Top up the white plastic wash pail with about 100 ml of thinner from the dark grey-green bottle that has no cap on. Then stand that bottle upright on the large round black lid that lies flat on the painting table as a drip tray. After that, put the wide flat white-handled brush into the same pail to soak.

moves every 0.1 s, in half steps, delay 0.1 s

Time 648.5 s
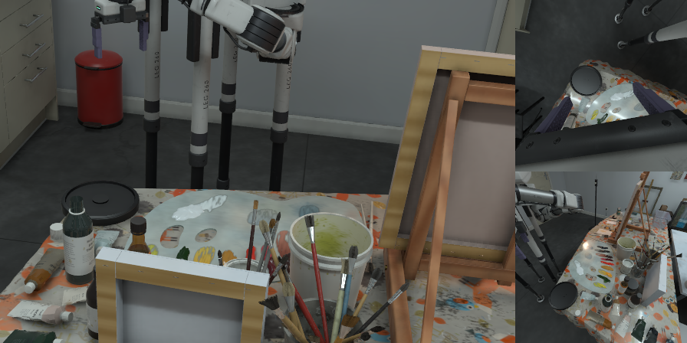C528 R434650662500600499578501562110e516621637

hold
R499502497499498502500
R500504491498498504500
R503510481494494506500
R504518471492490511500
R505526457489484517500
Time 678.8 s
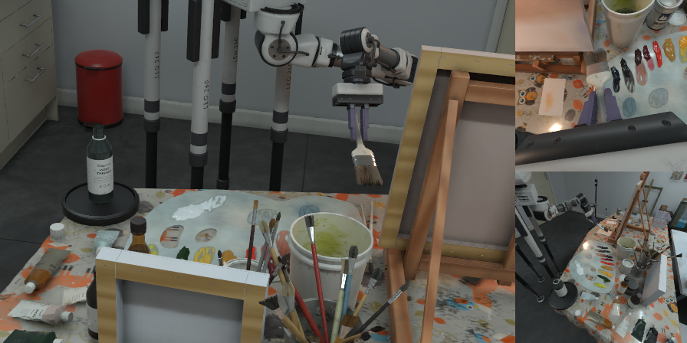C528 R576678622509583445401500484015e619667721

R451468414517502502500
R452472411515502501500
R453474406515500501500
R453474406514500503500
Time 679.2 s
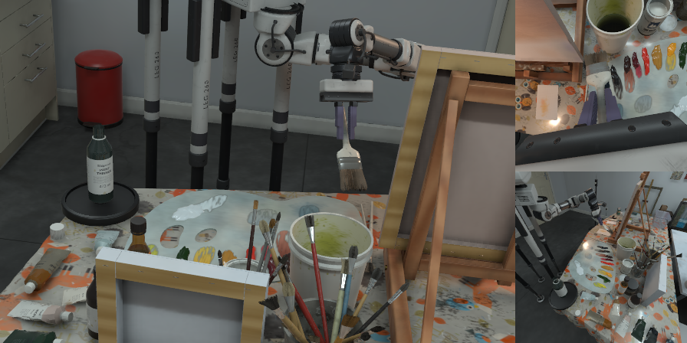C528 R566671606507590457401500485015e616652695

R455476410514500503500
R459476415512500502500
R466480427511500501500
R472484442509500500500
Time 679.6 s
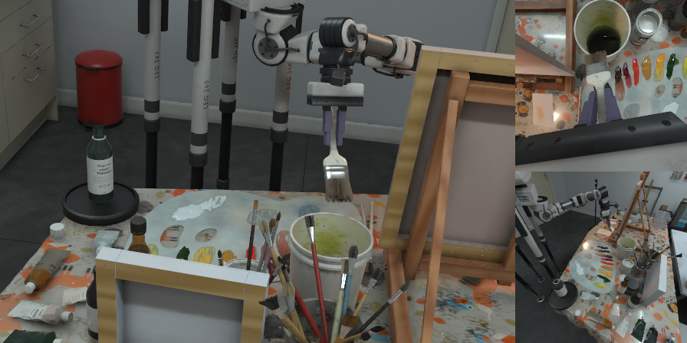C528 R556665587505594467401500485015e606643673

R482490461506500501500
R490492476
R496496491
R499498497500500500500
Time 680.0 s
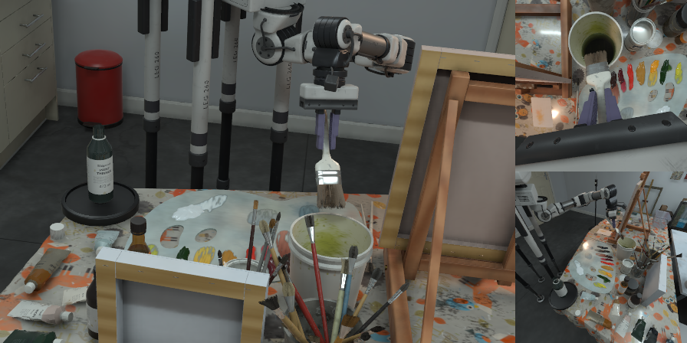C528 R552663578504596472401500485015e598639663

hold
R500500500
R500500500
R501506494
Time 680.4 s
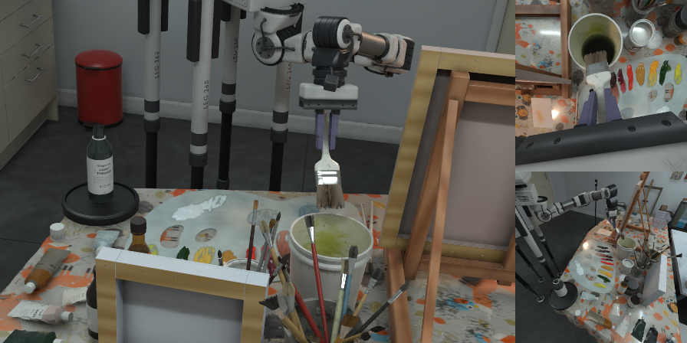C528 R552663578504596473401500485015e598639663

R501514485e493514487
R504528471503500499500
R505542457504500500500
R508556447506500501500
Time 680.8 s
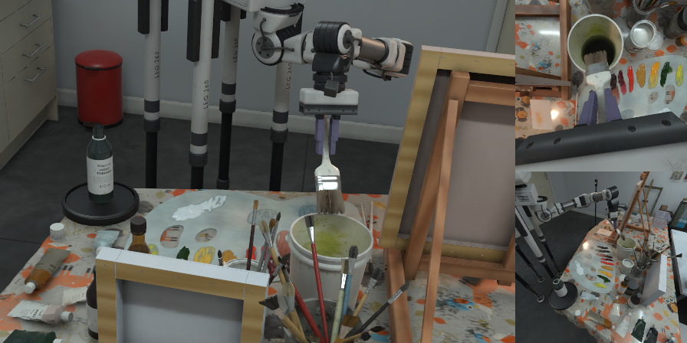C528 R552666575504596473401500485015e597641661

R508566443508500502500
R508572443509500500500
R507574449509500500500
R506574455511500501500
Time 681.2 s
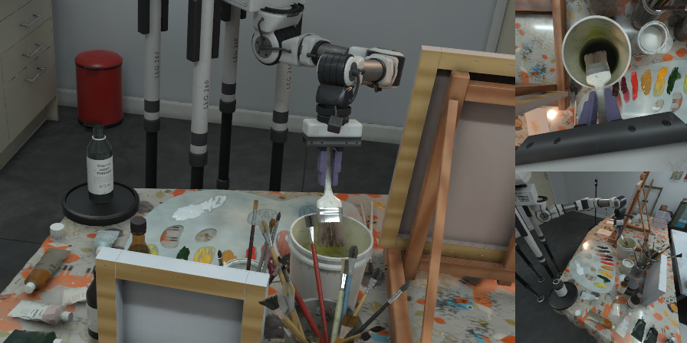C528 R554679563503598480401500485015e591646653

R506572463511500501500
R505570469511500501500
R504566475511500501500
R503558481511500501500
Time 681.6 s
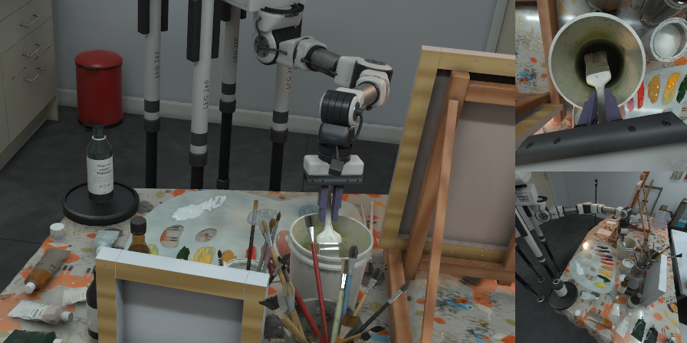C528 R555695555501599489401500485015e581653645

R500550487511500501500
R500540491509500500500
R501530494
R502518496502500501500
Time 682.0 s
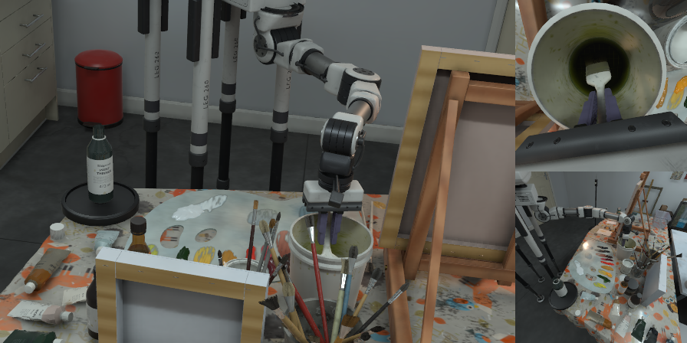C528 R555705552501600496401500485015e576656642

R501510498502500501500
hold
hold
hold
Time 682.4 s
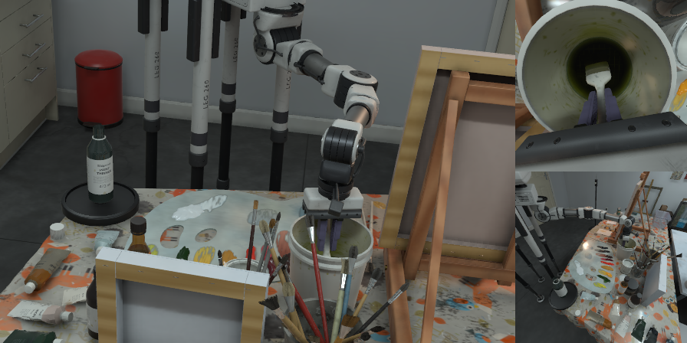C528 R555707552500600497401500485015e575657641

R500502500500500500527
hold
hold
hold
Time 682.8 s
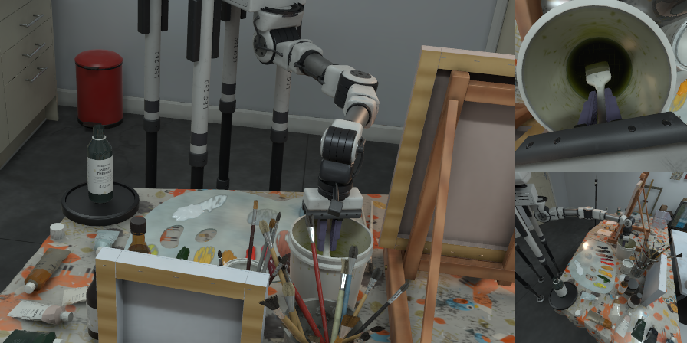C528 R555707552500600497401500485015e575657641

hold
hold
R500498500
R501492503
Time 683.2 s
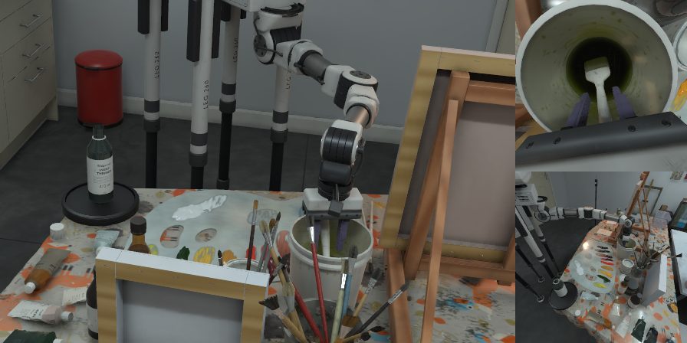C528 R555707552500600497401500485042e575657641

R501480503
R499460506
R497442510
R499428515
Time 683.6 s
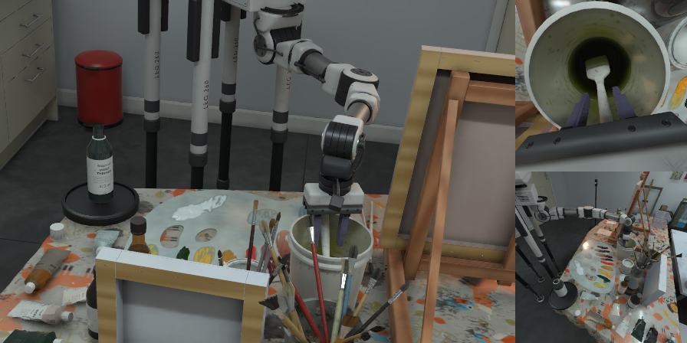C528 R555703552500600497401500485042e575655642

R498420521500500500540
R495418534502500501540
R492416548502500501540
R490418565500500500540e545450540
